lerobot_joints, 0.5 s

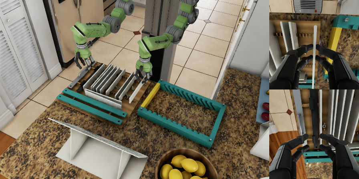R joints 5 8 51 57 68 -157 -25, 556 -237 134, 0 0 -100, 3 100 0, 29, tips 18 -23 147, 18 23 147, -18 23 147, -18 -22 146. L joints -13 -23 73 61 122 145 46, 457 108 96, 0 0 -100, 0 100 0, 1, tips 18 9 146, 18 -8 146, -18 -8 146, -18 9 146. Torso joints 844. Base. Camera 1399 477 1053, -63 -28 -72, -44 90 3
{"right_j1.pos": 4.7, "right_j2.pos": 7.8, "right_j3.pos": 51.5, "right_j4.pos": 57.0, "right_j5.pos": 67.9, "right_j6.pos": -157.1, "right_j7.pos": -24.9, "right_grip.pos": 23, "right_thumb_x.pos": 18.4, "right_thumb_y.pos": -22.6, "right_thumb_z.pos": 146.7, "right_index_x.pos": 18.4, "right_index_y.pos": 22.8, "right_index_z.pos": 146.5, "right_middle_x.pos": -18.4, "right_middle_y.pos": 22.8, "right_middle_z.pos": 146.5, "right_ring_x.pos": -18.4, "right_ring_y.pos": -22.4, "right_ring_z.pos": 146.2, "left_j1.pos": -13.3, "left_j2.pos": -22.7, "left_j3.pos": 72.8, "left_j4.pos": 61.4, "left_j5.pos": 122.5, "left_j6.pos": 144.7, "left_j7.pos": 45.9, "left_grip.pos": 1, "left_thumb_x.pos": 18.4, "left_thumb_y.pos": 9.5, "left_thumb_z.pos": 146.1, "left_index_x.pos": 18.4, "left_index_y.pos": -8.0, "left_index_z.pos": 146.3, "left_middle_x.pos": -18.4, "left_middle_y.pos": -8.4, "left_middle_z.pos": 146.2, "left_ring_x.pos": -18.4, "left_ring_y.pos": 9.1, "left_ring_z.pos": 146.4, "t1.pos": 844.4, "forward.pos": 0.0, "left.pos": 0.0, "turn_left.pos": 0.0}

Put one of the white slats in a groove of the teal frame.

{"right_j1.pos": 4.7, "right_j2.pos": 7.8, "right_j3.pos": 51.5, "right_j4.pos": 57.0, "right_j5.pos": 67.9, "right_j6.pos": -157.1, "right_j7.pos": -25.0, "right_grip.pos": 23, "right_thumb_x.pos": 18.4, "right_thumb_y.pos": -22.6, "right_thumb_z.pos": 146.7, "right_index_x.pos": 18.4, "right_index_y.pos": 22.7, "right_index_z.pos": 146.2, "right_middle_x.pos": -18.4, "right_middle_y.pos": 22.7, "right_middle_z.pos": 146.2, "right_ring_x.pos": -18.4, "right_ring_y.pos": -22.7, "right_ring_z.pos": 146.3, "left_j1.pos": -13.4, "left_j2.pos": -23.4, "left_j3.pos": 76.2, "left_j4.pos": 59.9, "left_j5.pos": 120.1, "left_j6.pos": 147.6, "left_j7.pos": 43.6, "left_grip.pos": 0, "left_thumb_x.pos": 18.4, "left_thumb_y.pos": -2.9, "left_thumb_z.pos": 140.3, "left_index_x.pos": 18.4, "left_index_y.pos": 9.6, "left_index_z.pos": 136.9, "left_middle_x.pos": -18.4, "left_middle_y.pos": 10.4, "left_middle_z.pos": 136.5, "left_ring_x.pos": -18.4, "left_ring_y.pos": -10.7, "left_ring_z.pos": 136.4, "t1.pos": 844.4, "forward.pos": 0.1, "left.pos": 0.0, "turn_left.pos": 0.0}
